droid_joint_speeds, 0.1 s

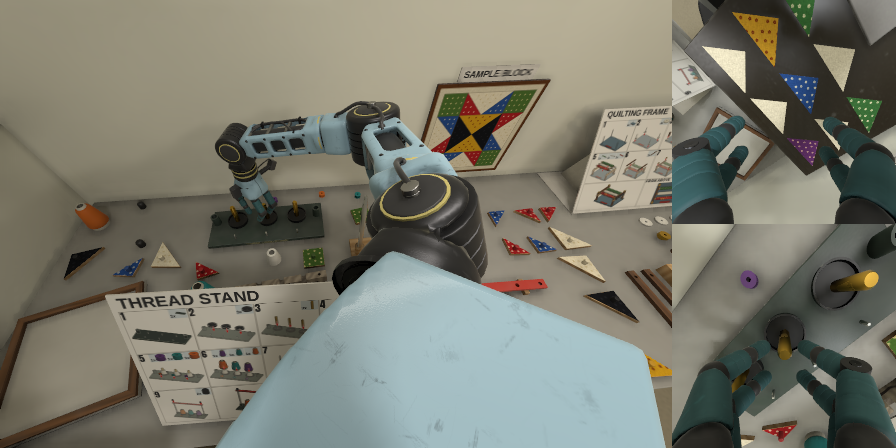R joints 61 63 -75 80 79 -77 -152, 498 -407 69, 0 0 -100, -98 18 0, 27, tips 19 -22 131, 19 22 131, -19 22 131, -19 -22 131. L joints 121 69 -107 109 -76 98 122, 434 316 313, 0 0 -100, 13 99 0, 80, tips 18 48 131, 19 -48 131, -19 -49 131, -19 48 131. Torso joints 740. Base. Head -64 52. Camera 87 -67 633, 27 -55 -79, -90 -44 0

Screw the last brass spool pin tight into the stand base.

[0.00, 0.00, 0.00, 0.00, 0.00, 0.00, 0.00, 0.75, 0.000, 0.000, 0.000, 0.000, 0.000, 0.000, 0.000, 0.000, 0.000, 0.000, 0.000, 0.000, 0.00, 0.00, 0.00, 0.00, 0.00, 0.00, 0.00, 0.28, 0.000, 0.000, 0.000, 0.000, 0.000, 0.000, 0.000, 0.000, 0.000, 0.000, 0.000, 0.000, 0.000, 0.000, 0.000, 0.00, 0.00, 0.00]
